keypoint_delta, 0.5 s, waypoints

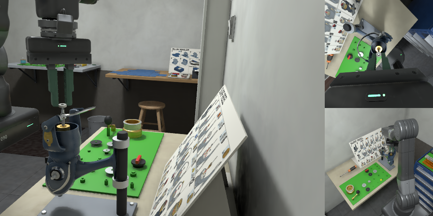R -197 128 535, 0 100 0, -85 0 -53, 15. Base. Camera 373, 1 25 97, 100 -5 0

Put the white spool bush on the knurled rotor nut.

R501509499495501498504501503 B500500500
